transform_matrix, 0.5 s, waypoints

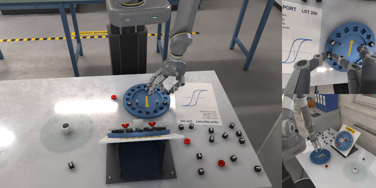R 359 129 818, 3 -10 -99, -15 -98 10, 12, tips 0 -19 176, 30 95 176, 0 17 178, -30 95 176. Base. Camera 1176 -184 1600, -71 15 -69, 20 98 1
matrix: 0.988 -0.150 0.033 0.359 -0.146 -0.984 -0.104 0.129 0.048 0.098 -0.994 0.818; gripper: 0.012; thumb: 0.000 -0.019 0.176; index: 0.030 0.095 0.176; middle: 0.000 0.017 0.178; ring: -0.030 0.095 0.176
base: 0.000 0.000 0.000

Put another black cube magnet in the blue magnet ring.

matrix: 0.985 -0.166 0.040 0.358 -0.161 -0.981 -0.113 0.117 0.058 0.105 -0.993 0.791; gripper: 0.000; thumb: 0.000 -0.010 0.172; middle: 0.000 0.003 0.172
